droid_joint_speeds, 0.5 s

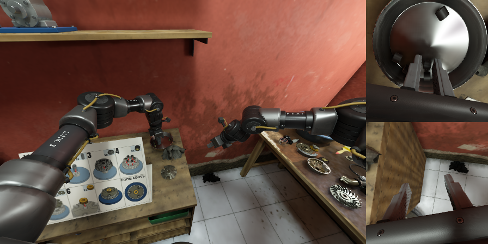R joints 97 25 -113 101 -45 -14 124, 607 -94 103, 39 31 -87, 63 -78 0, 55. L joints 91 18 -113 61 -70 11 80, 637 239 38, 0 0 -100, -82 -57 0, 19. Torso joints 735. Base. Camera 135 12 622, 77 11 -63, 14 -99 0

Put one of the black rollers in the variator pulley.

[0.00, 0.00, 0.00, 0.00, 0.00, 0.00, 0.00, 0.50, 0.00, 0.00, 0.00, -0.01, 0.00, 0.00, 0.00, 1.00, 0.000, 0.000, 0.000, 0.000]
